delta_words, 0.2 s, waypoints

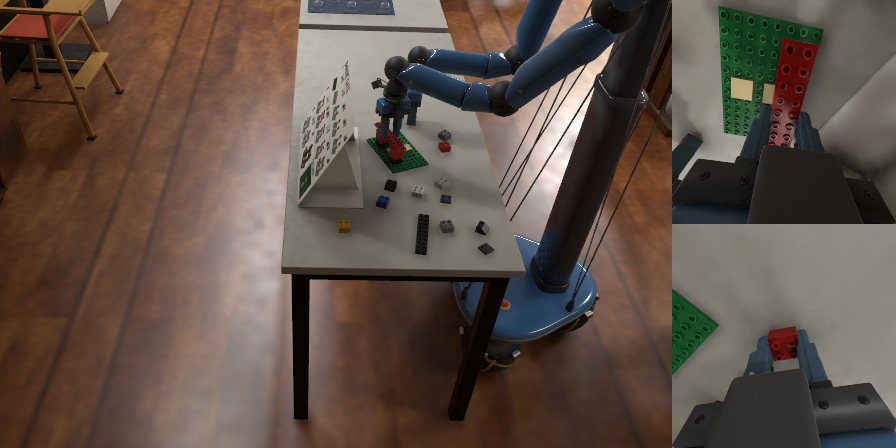R 302 1182 1844, 0 100 0, 14 0 99, 30. L 211 1120 1655, 0 100 0, -91 0 -41, 31. Base. Camera 1203, 2 67 74, 100 -4 0

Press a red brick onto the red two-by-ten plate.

R right 0 tipaway 0 close 30 L right 1 down 11 cw 1 close 31 B500500500
